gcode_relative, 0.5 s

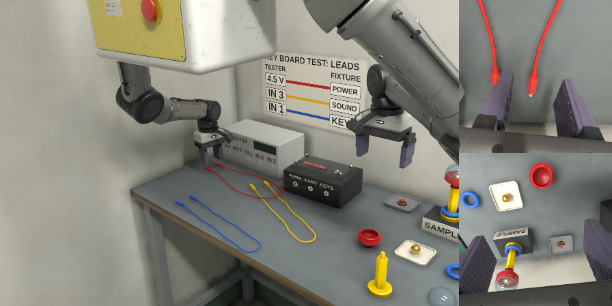R 399 -185 250, 0 0 -100, 0 100 0, 94. L 427 467 58, 0 0 -100, -99 13 0, 46. Camera -450 -607 655, 62 68 -39, 72 -69 -7

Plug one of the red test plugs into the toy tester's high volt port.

T2 G91 G1 X-0.5 Y3.2 Z-26.2 A7.4 B-1.3 C3.1 S21.7
